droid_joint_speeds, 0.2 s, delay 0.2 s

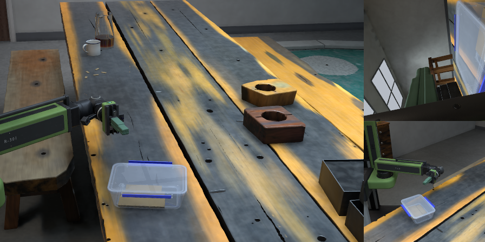R joints 14 23 88 105 -1, 450 -358 187, -49 -87 3, -2 -2 -100, 0. Torso joints 430. Camera -810 -1292 969, 79 44 -43, 51 -86 4

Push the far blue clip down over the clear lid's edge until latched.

[0.16, 0.051, 0.71, -0.39, 0.04, 1.00, 0.000]
